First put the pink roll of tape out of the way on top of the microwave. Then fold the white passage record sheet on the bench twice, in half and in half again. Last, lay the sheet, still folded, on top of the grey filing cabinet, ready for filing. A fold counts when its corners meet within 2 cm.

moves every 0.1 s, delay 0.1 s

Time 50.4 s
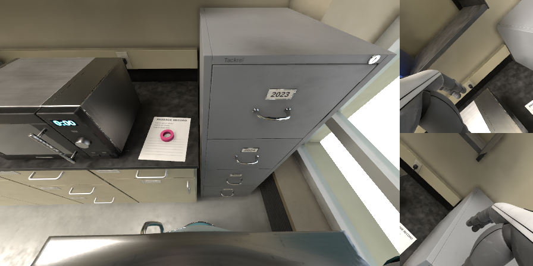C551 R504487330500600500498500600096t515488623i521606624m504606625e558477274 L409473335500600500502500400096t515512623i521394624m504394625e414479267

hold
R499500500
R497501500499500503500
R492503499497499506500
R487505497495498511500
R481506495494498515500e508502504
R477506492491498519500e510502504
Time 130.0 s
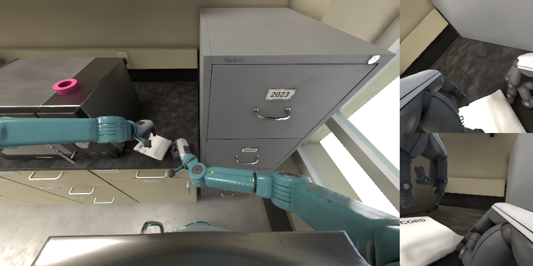C551 R466637338432563538508455589000t521544581i517549625m506543575e565601279 L449619336501600503488503401028t515483624i515423625m506456575e383546280

R510494495500499498500e513496504 L499501500500493500500
R511492493501498496500e515494506 L499501499500490500500t500502500i500498500
R509493491502496493500e516492507 L498501498500486500500
R508496489503493489500 L497502497500483500500t500502500i500498500
R508496487504491487500 L498502497499482500500
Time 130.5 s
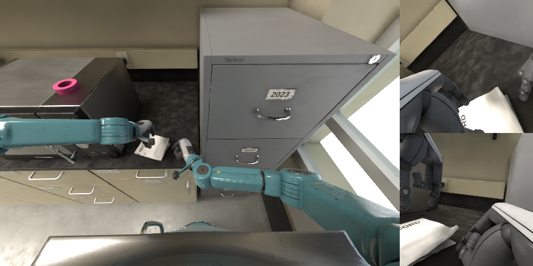C551 R471635334436568536500453588000t521544581i517548624m506543575e573598281 L448619335500600503506503400031t515485624i515421625m506456575e385548282

R509496486504490485500 L498502498499482500500t500502500i500498500
R509496485504490485500 L497502498500482500500
R509497485504490485500 L497502498500482500500t500502500i500498500
R508497484504490484500e509482514 L497502497499482500500e512503510
R509497485504491484500e507481514 L497502497499482500500t500502500
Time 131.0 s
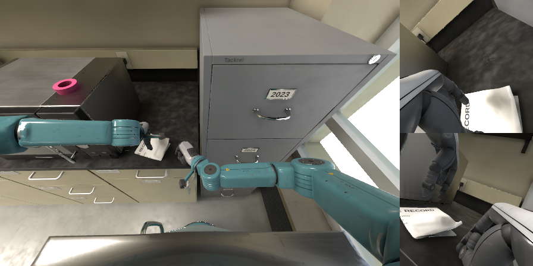C551 R477633326450581532471450582000t521544581i517548624m506543575e580590287 L447620334500600502538502408034t515487624i515419625m506456575e390551287

R508497485504491485500e506482513 L497502498500482501500t500502500i500499500
R508498485504490485500 L498502498500482501500t500502500i500498500
R507498486503491486500 L498502498500481500500t500502500
R506498489503493489500 L497502497499482500500i500498500
R504498492502495492500 L497502498499482500500t501502500i500498500
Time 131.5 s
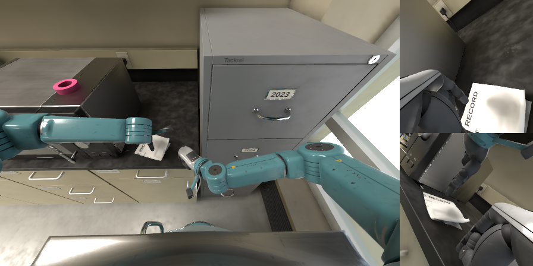C551 R481632319467589531448455572000t521544581i517548624m506543575e581583292 L445621333499600502564502424037t515489624i515417625m506456575e395554290

R502499495501497495500 L497502497500482500500
R501499498 L498502498500482500500t500502500i500498500
L497502498499482500500e510503506
L498502498499485500500t500502500
L498501498500487500500
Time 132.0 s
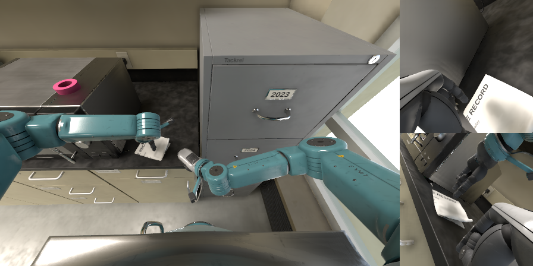C551 R483632317472591532441458568000t521544581i517548624m506543575e582581294 L444622331500600500586501449040t515491624i515415625m506456575e400557293

L498501499500491500500t500501500
L499500499500495500500
L500500500500498500500
hold
hold
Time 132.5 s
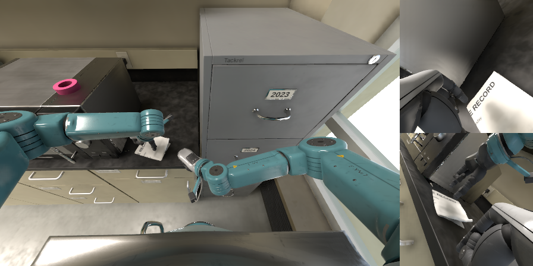C551 R483632317472591532441458569000t521544581i517548624m506543575e582581294 L443623331500600500593500462042t515493624i515415625m506456575e402559294

hold
Rt501501501i499504501
Rt512512506i498528505m499501514
Rt525527508i499561498m498525543
Rt532540503i507582479m498576547
Rt526544492i508567472m499606513
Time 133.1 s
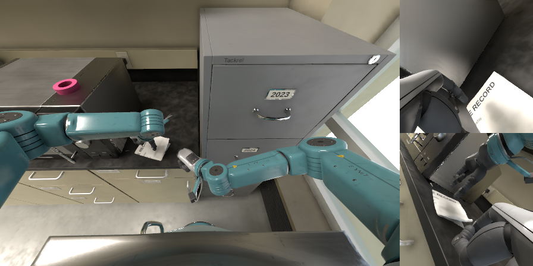C551 R483632317472591532441458569000t537560589i515588628m505551604e582581294 L443623331500600500592501462042t515493624i515415625m506456575e402559294

Rt512537483i506539475m500588486
Rt502522486i506517484
Rt497511491m500512489
Rt497505496i504504495m500503497
Rt498502498i502502498m500501498 L500502499500499500500
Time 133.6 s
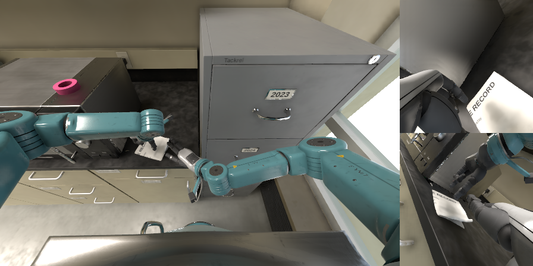C551 R483632317472591532441458569029t557603574i526642599m504652603e582581294 L443623331500600500592501462042t515493624i515415625m506456575e402559294

Rt498500501i501502498 L499505499500497500500
Ri500502497 L499511498500495500500
L498517497500493501500
L498522497500493501500
Ri500501498 L500523498500496500500
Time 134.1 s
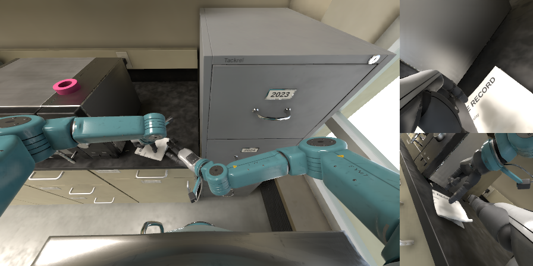C551 R483632317472591532441458569029t555604575i526643598m504653602e582581294 L442628330499600500595501470042t515493624i515415625m506456575e403562294

Ri500501498 L500521500
Ri500502497 L500516500
L500510500
Ri501503497 L500504500
hold
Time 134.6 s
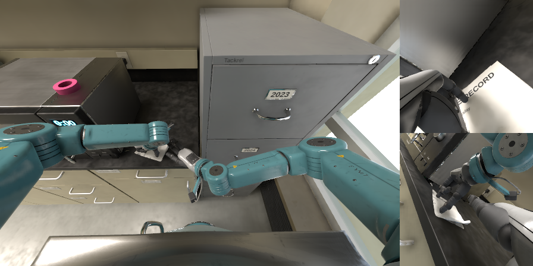C551 R483632317472591532441458569029t555603575i526642599m504653602e582581294 L442636330499600500596501472042t515493624i515414625m506456575e405567293

Ri501503497 L500503500500501500500i500499500
Ri500502497 L501502500500503500500
L501502501500505501500e500496502
R501502500500499499500 L501502502500507501500
R502504500499498499500i500501498 L501502502500509500500
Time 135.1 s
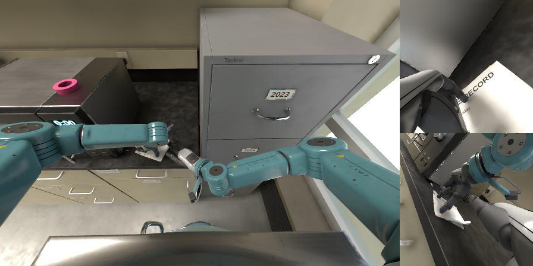C551 R483632317472591532441458568029t555603575i527643598m504653602e582581294 L442636330499600500595501467042t515492624i515414625m506456575e405566293

R505508500498497498500i500501498 L501503502500511500500
R508514499497495497500i500501498 L501502502500511501500i500500501
R510518499496494496500e507493502 L501502502500510501500
R508519500496494497500e504494502 L500503502500509500500
R505519500497496498500e502499499 L500503501500507500500
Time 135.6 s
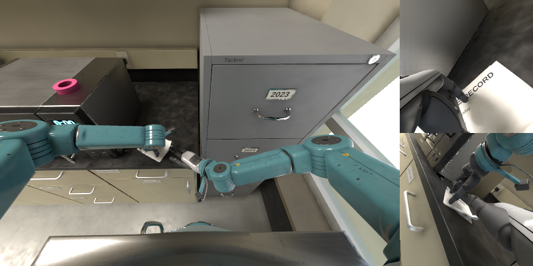C551 R486638316475593526433464565028t555603575i526641600m504653602e584579294 L443636332499600501587501451042t515492624i515414626m506456575e403564293

R503520500499498499500e499506496 L500503500499504501500t500496501i500501500m500500499
R501518500 L500503500499503500500t500491500i501506500m500500497
R499514501 Lt500485499i501512499
R499508501 Lt500483499i501515499m500500497
R499503501 Lt500486499i501512499m500500497
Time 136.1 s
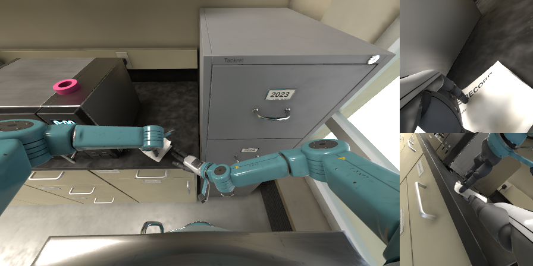C551 R487648316475594524431466564028t555603575i526641600m504653602e584582292 L443636332500600500584500446030t515483624i515421625m506456572e402563292

Lt501490499i501509499m500500497
Lt500494499m500500497
Lt500497500i500503500m500500497
Lm500500497
R500501500 Lt500499500i500501500
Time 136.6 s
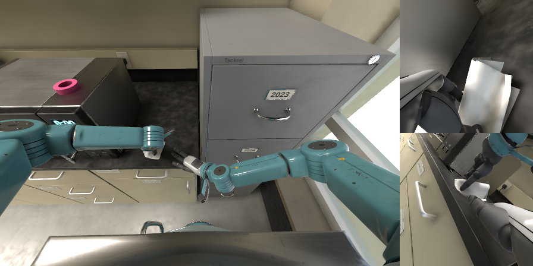C551 R487648316475594524431466564028t555603575i526641600m504653602e584582292 L443636332499600500584501446020t515476624i516426625m506456567e402563292

Lt500501500i499500500m501500500
R500500500 L500502499t500507501i500495501m500500503
Li500496500m500500506
Lt500513500i500490500m500500506
Lt500518500i500485500m500500505
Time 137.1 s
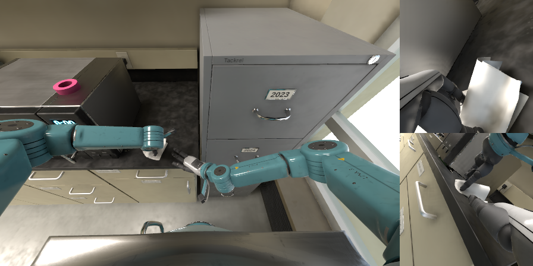C551 R487648316475594524431466564028t555603575i526641600m504653602e584582292 L443636332499600500584501446026t515481624i515423625m506457570e402563292

L499502500t500521499i500483499
Lt500518499i500485499
Lt501514499
Lt501508499
Lt500496501i500505501
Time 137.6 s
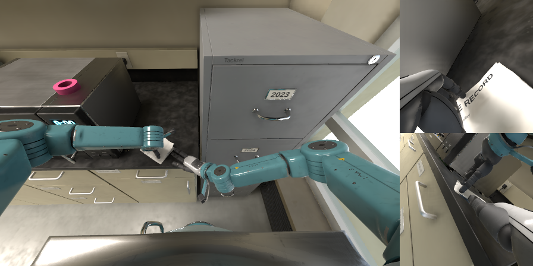C551 R487648316475594524431466564028t555603575i526641600m504653602e584582292 L443637332500600500584500446061t515505624i515402625m506457574e402563292

Lt501482502i501517502m500500498
Lt501472501i501527501m500500497
Lt502468499i502529499
Lt501477498i501520498m500500497
Lt501488498i501509498
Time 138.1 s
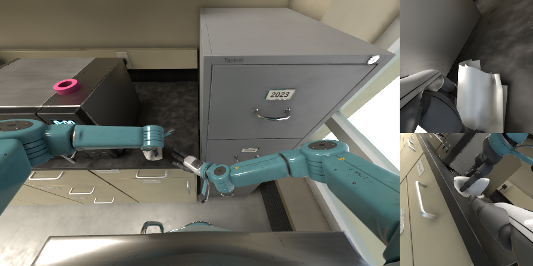C551 R487648316475594524431466564028t555603575i526641600m504653602e584582292 L443636332500600500584500446024t516481625i516428626m506456571e402563292

Lt500504500i499494500m500500501
Lt500517501i499482501m500500504
Lt500521500i499478500
Lt499521499i499480499m500500503
Lt500515499i500486499
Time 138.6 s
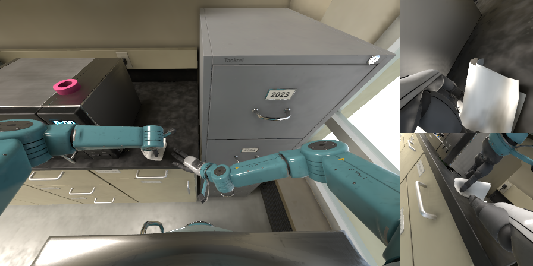C551 R487648316475594524431466564028t555603575i526641600m504653602e584582292 L443636332500600500584500446042t515492625i515413626m506456573e402563292

Lt500511499i500494499
Li500501500
Li500504501
Lt499500500i500503501
Lt500498500
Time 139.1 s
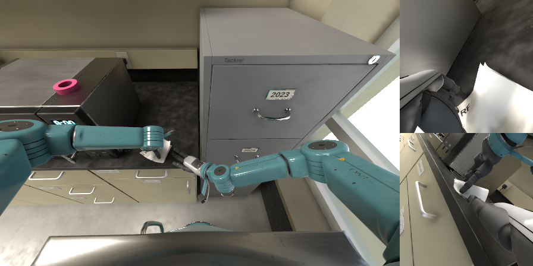C551 R487648316475594524431466564028t555603575i526641600m504653602e584582292 L443637332500600500584500446059t515505623i515406625m506457574e402563292

Lt500497501
Lt500487502i500510501m500500498
Lt501478501i501519500m500500497
Lt501473500i501523499
Lt501480499m500500497
Lt501484498i501513498m500500497
Lt501489498m500500497
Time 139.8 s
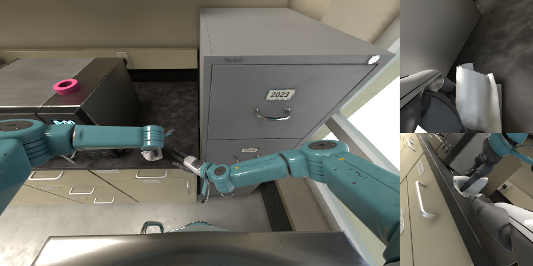C551 R487648316475594524431466564028t555603575i526641600m504653602e584582292 L443636332500600500584500446025t515483625i516427625m506456571e402563292

Lt501493499i500505499m500500497
Lt500496500i499502500m500500497
Lt500498500i499501500m500500497
Lm500499498
L500499499t500501500i500498500m500499500
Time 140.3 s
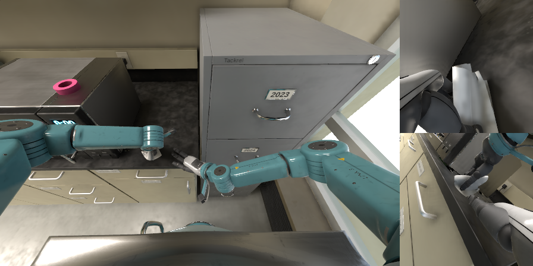C551 R487648316475594524431466564028t555603575i526641600m504653602e584582292 L443636332500600500584500446017t515476624i516431625m506456566e402563292

L500495499t500504501i500495501m500500504
L500488500t500506501i500493501m500501507
L500480501t500507500i500492500m500501508
L500474500i500495500
L500472500t500503500i500496500e496485502
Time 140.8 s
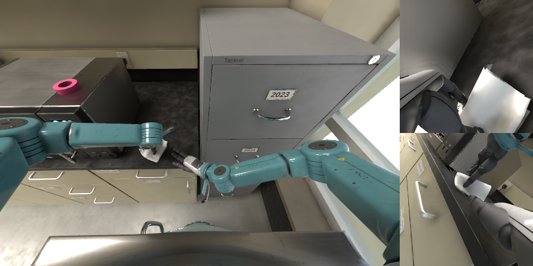C551 R487648316475594524431466564029t555603575i526641600m504653602e584582292 L443630332499600500584500446027t515483625i515424625m506457573e400560292

L500472500t500503500e496484502
L500474500i500498500e497486502
L500479500t500505500i500496500
L500485501t500510500i500490500
L500491501
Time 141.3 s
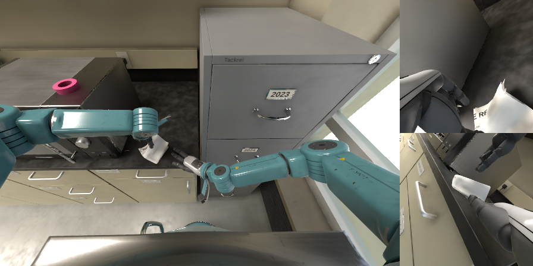C551 R487648316475594524431466564029t555603575i526641600m504653602e584582292 L443616332500600500584500446035t515487624i515419626m506457575e398553293

L500497500
hold
hold
hold
R500496500 L499499500500501500500
R500489500 L499496500500504500500
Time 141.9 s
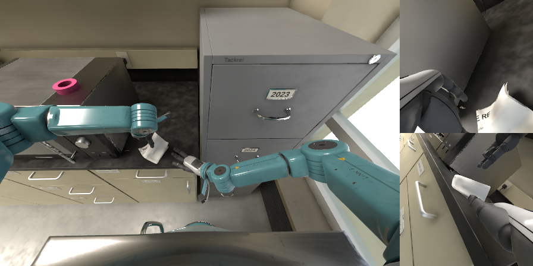C551 R487647316475594523431466564029t555603575i526641600m504653602e584582292 L443615332499600500584500445046t515495624i515411626m506457575e398553293

R499479501 L498492500500508500500
R495472502e499482511 L497489500500511500500
R484472506500498500500 L496487500500515500500
R472476511500496500500 L496485500500517500500
R461483516501494501500 L496486501500517500500
